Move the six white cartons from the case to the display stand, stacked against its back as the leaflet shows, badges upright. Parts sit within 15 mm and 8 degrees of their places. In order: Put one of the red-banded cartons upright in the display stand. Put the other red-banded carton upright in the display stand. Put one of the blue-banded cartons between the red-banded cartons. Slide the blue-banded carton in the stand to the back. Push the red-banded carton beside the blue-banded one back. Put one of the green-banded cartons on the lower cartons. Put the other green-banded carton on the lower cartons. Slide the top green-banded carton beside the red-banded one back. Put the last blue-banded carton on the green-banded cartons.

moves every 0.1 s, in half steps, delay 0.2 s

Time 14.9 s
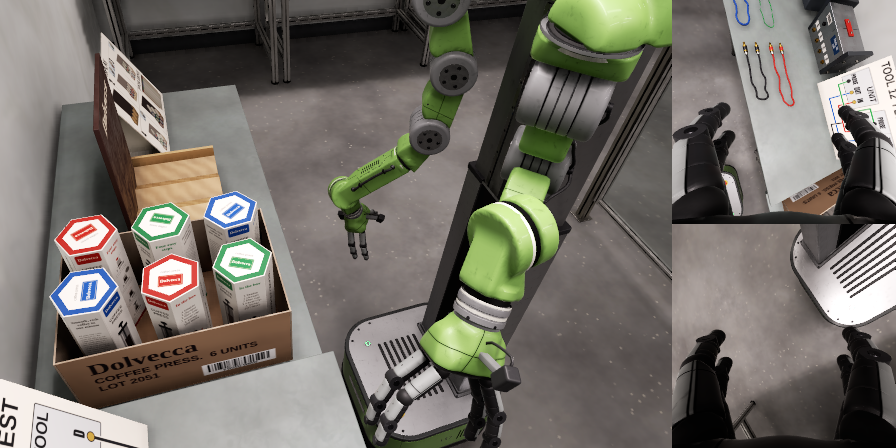C546 R534798532533592522475531408126t518426647i518574647m482574647r482426647e559682514 L527652316470580448406465500121t518569647i518432647m482432647r482568647e567657399

B526449441
B528444436
B529442432
B530440430
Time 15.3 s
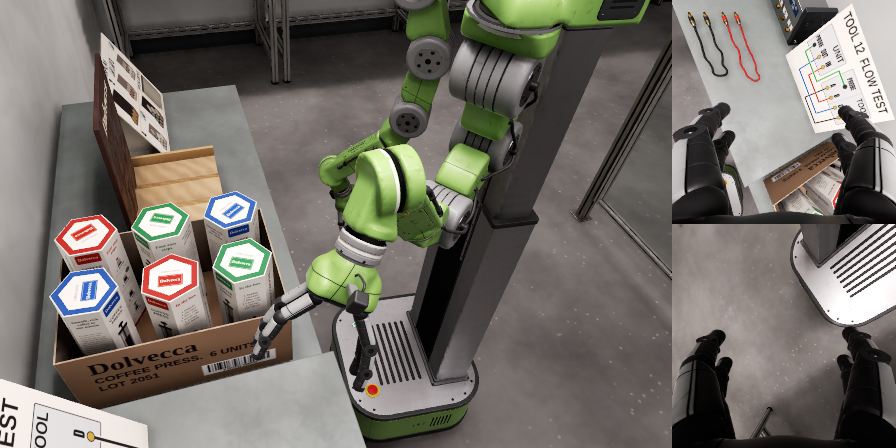C546 R528799557537592516460531414126t518426647i518574647m482574647r482426647e550682536 L485652345463580453407466515121t518569647i518432647m482432647r482568647e538657421

B530439429
B530440431
B528444435
L506496501500500502500 B526448440
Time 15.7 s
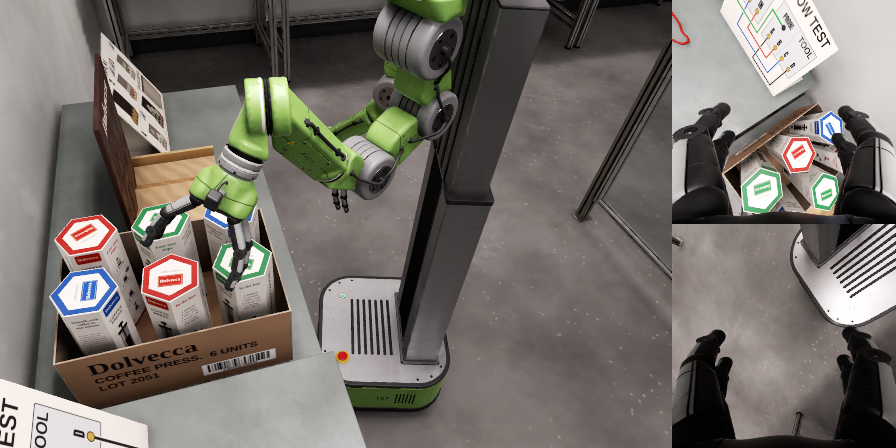C546 R527799588539592508443531424126t518426647i518574647m482574647r482426647e545682563 L441652390454580461412466534121t518569647i518432647m482432647r482568647e509657453

B523455447
B520462455
B516470464
L502502491 B512479475
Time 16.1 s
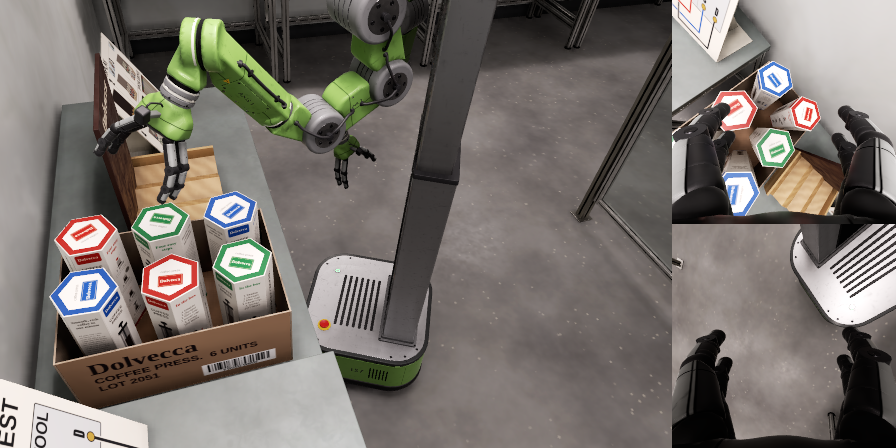C546 R532799615540592501431531435126t518426647i518574647m482574647r482426647e545682585 L413651435448580470420466549121t518569647i518432647m482432647r482568647e491657482

B507488486
hold
hold
hold
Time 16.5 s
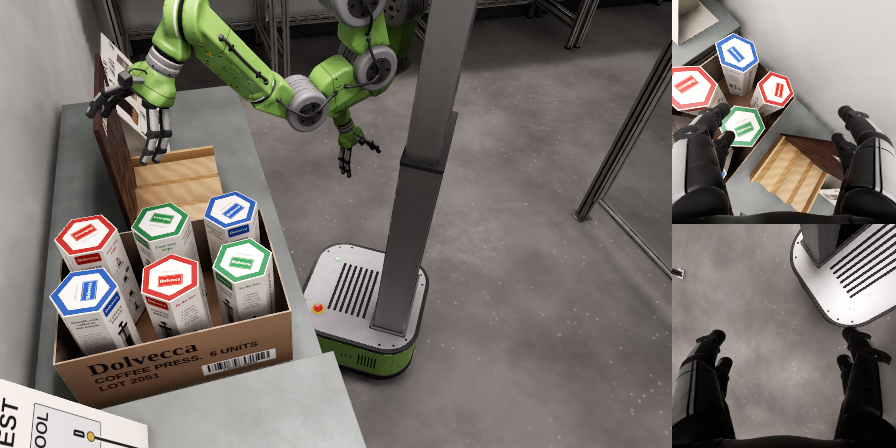C546 R535799624540592498427531439126t518426647i518574647m482574647r482426647e545682591 L404651453446580473423466554121t518569647i518432647m482432647r482568647e487657492

hold
hold
hold
hold
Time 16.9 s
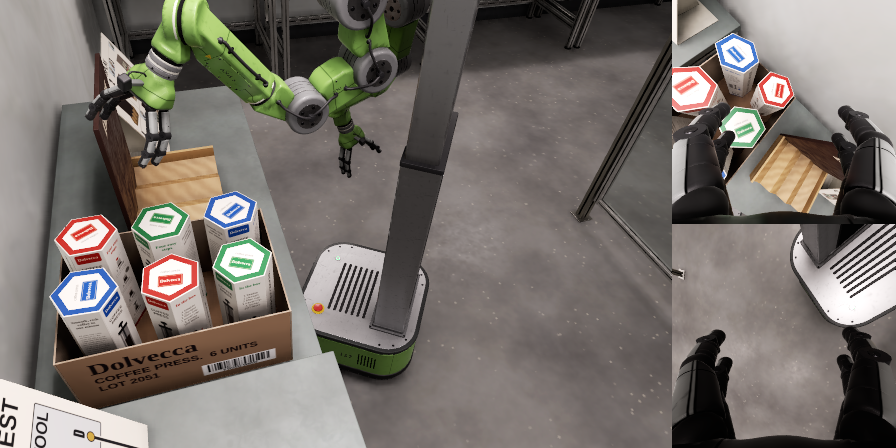C546 R535799623540592499427531439126t518426647i518574647m482574647r482426647e545682591 L405652450446580474423465554121t518569647i518432647m482432647r482568647e487657491

hold
hold
hold
L504502489504484507500
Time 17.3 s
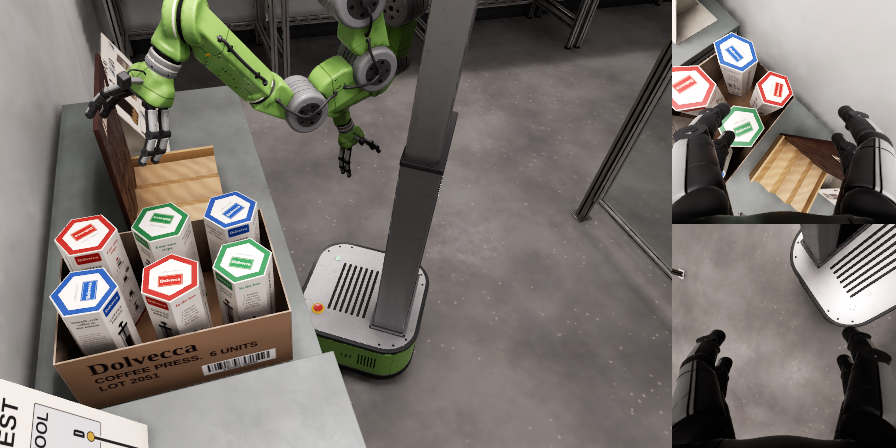C546 R535799624540592498427531439126t518426647i518574647m482574647r482426647e545682591 L404652451446580474423465554121t518569647i518432647m482432647r482568647e487657492

L504504483509468514500
L503508477512456520500
L504510472513448524500
L508510470514446526500
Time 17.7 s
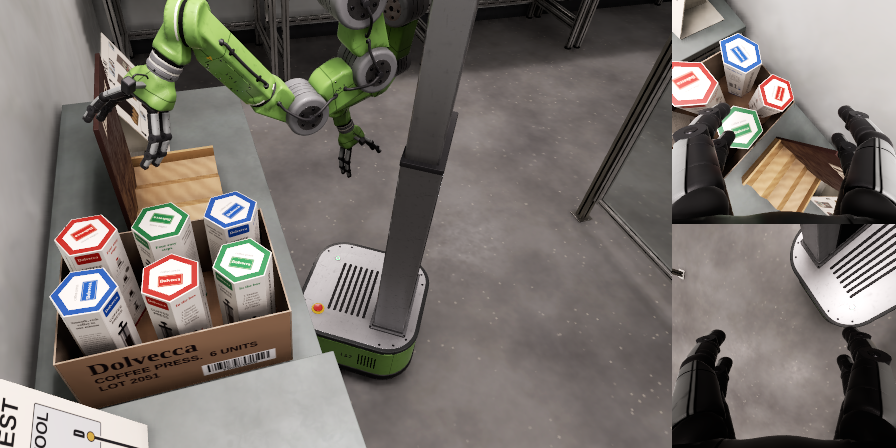C546 R535799623540592499427531439126t518426647i518574647m482574647r482426647e545682591 L405652448445577469419458540121t518569647i518432647m482432647r482568647e487660492

L509510467514448526500
L509512467514446526500
L510514469514446528500
L512514469514446528500
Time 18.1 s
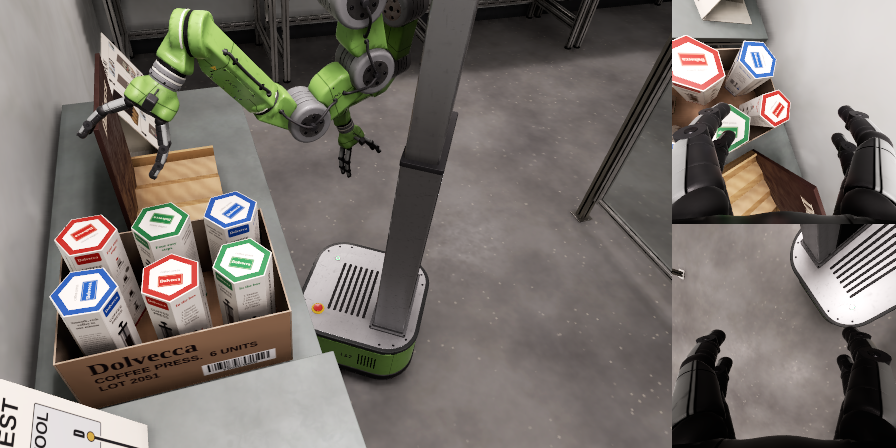C546 R535799624540592499427531439126t518426647i518574647m482574647r482426647e545682591 L406655441446571455420440501121t518569647i518432647m482432647r482568647e488665493

L512514469514448528500
L512516471512448528500
L514518470512446528500
L516518470512446528500
